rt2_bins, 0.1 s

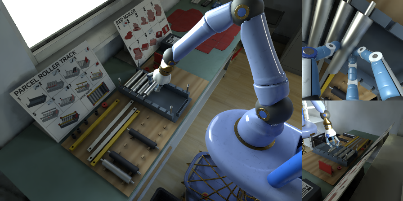R 555 -29 83, 29 -1 -96, -96 0 -29, 15, tips 0 -36 146, 5 3 145, -5 3 146. Base. Camera 172 580 900, 34 -50 -79, -83 -56 0

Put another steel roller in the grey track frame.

0 128 128 122 128 128 128 205 128 128 128 128 128 128 128 128 128 128 128 128
